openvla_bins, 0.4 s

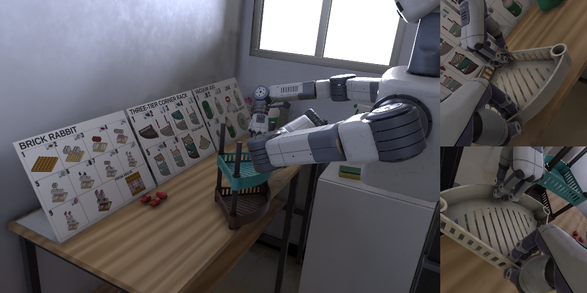R 165 8 1554, -6 93 37, -15 36 -92, 0, tips 15 40 124, 23 53 125, 6 53 125, -10 43 56, -22 41 51. L 237 64 1421, -6 93 37, 59 33 -73, 0, tips 14 -40 124, 23 -54 126, 5 -54 125, -10 -42 56, -22 -42 51. Camera 659, 6 -93 -36

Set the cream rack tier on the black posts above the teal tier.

130 101 118 128 128 128 0 128 128 128 128 128 128 128 128 128 128 128 128 128 128 128 130 102 118 128 128 128 0 128 128 128 128 128 128 128 128 128 128 128 128 128 128 128
